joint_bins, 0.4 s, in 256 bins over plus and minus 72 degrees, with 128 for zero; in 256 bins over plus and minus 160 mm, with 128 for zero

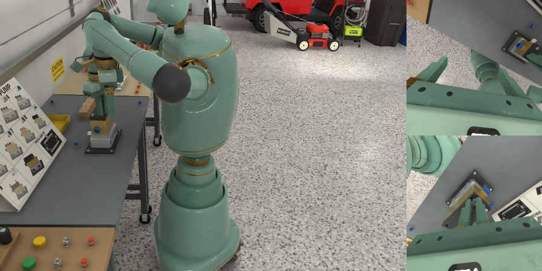R joints 121 0 -103 97 -95 89 -69, 384 72 1013, -1 0 -100, 71 70 0, 9. L joints 141 65 -104 128 -103 122 -156, 350 271 1122, 0 0 -100, 5 -100 0, 110. Torso joints 295. Base. Camera 331 1276 1567, -24 -84 -49, -97 25 4

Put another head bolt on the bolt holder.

128 128 128 128 128 128 128 17 128 128 128 128 128 128 128 255 128 128 128 128
